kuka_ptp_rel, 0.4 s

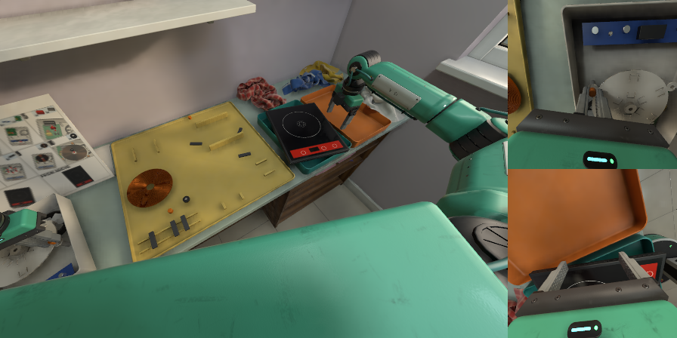R joints 68 61 -65 86 -101 94 108, 619 -469 885, 0 0 -100, -100 -7 0, 100. L joints 73 106 -88 129 -95 76 -136, 322 513 871, 0 0 -100, -34 94 0, 14. Torso joints 583. Base. Camera 123 -14 1361, 54 -11 -83, -20 -98 0

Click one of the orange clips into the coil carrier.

L: PTP_REL {A1 -0.52, A2 -0.26, A3 -0.61, A4 -0.29, A5 -0.60, A6 -0.94, A7 0.07}
L: GRIP(0.1)
